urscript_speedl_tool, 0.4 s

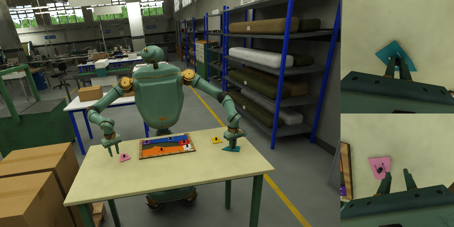R -432 709 1085, 0 100 1, -80 0 -60, 34. L 342 750 1112, 0 100 0, -95 0 -32, 13. Base. Camera 768, -4 39 92, 100 9 0

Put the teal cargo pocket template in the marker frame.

speedl(in_tool([0.000, 0.000, 0.000, 0.00, 0.00, 0.00]), a=5) # right
rq_move(177) # right
speedl(in_tool([0.002, 0.000, -0.028, 0.00, 0.00, 0.00]), a=5) # left
rq_move(255) # left
set_base([0.000, 0.000, 0.000])
